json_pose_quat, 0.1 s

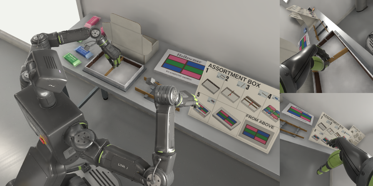R 408 -369 299, 0 0 -100, 100 0 0, 96, tips 15 -12 123, 21 106 124, 4 106 125, -13 107 122, -28 104 102. L 512 239 41, 6 -1 -100, -24 97 -2, 0, tips 14 -42 124, 23 -54 125, 6 -54 125, -10 -43 56, -22 -42 51. Base. Camera -198 -866 1329, 40 50 -76, 75 -66 -3
{"right": {"position": [0.408, -0.369, 0.299], "rotation": [0.001, -0.707, -0.707, 0.000], "gripper": 0.096, "thumb": [0.015, -0.012, 0.123], "index": [0.021, 0.106, 0.124], "middle": [0.004, 0.106, 0.125], "ring": [-0.013, 0.107, 0.122], "little": [-0.028, 0.104, 0.102]}, "left": {"position": [0.512, 0.239, 0.041], "rotation": [0.029, -0.123, 0.992, -0.009], "gripper": 0.000, "thumb": [0.014, -0.042, 0.124], "index": [0.023, -0.054, 0.125], "middle": [0.006, -0.054, 0.125], "ring": [-0.010, -0.043, 0.056], "little": [-0.022, -0.042, 0.051]}, "base": [0.000, 0.000, 0.000]}

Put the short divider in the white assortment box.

{"left": {"position": [0.511, 0.240, 0.029], "thumb": [0.016, -0.059, 0.117], "index": [0.021, -0.045, 0.121], "middle": [0.005, -0.045, 0.120], "ring": [-0.010, -0.044, 0.055]}}
